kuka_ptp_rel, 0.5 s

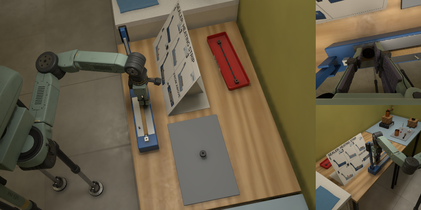R joints -105 97 80 107 80 98 -14, 524 369 91, -1 0 -100, 19 -98 0, 24. Torso joints 616. Base. Camera 883 -335 1351, -20 46 -86, 97 21 -12

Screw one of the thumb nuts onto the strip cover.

PTP_REL {A1 -0.01, A2 -0.84, A3 -0.54, A4 0.16, A5 0.74, A6 0.56, A7 53.67}
GRIP(0.4)
